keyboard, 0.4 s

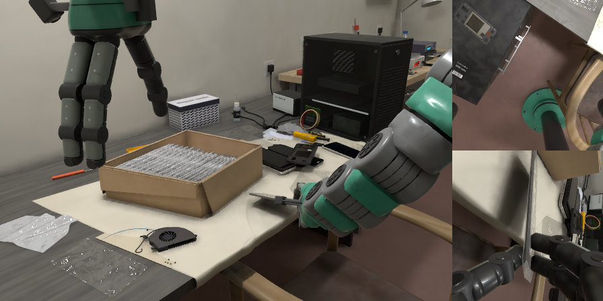R 167 460 763, -5 49 87, 10 -86 50, 0, tips 0 -9 144, 12 9 146, -12 8 146. L -106 119 367, 1 100 0, 29 0 96, 126, tips 0 75 145, 12 -74 147, -12 -74 147. Camera 520, -1 38 92, 100 3 0

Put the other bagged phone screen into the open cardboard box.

R> d3 r94 s2 k7 e1 j9 x1 thumb 0 -2 2 index 0 -1 -1 middle 0 -2 -1 L> s1
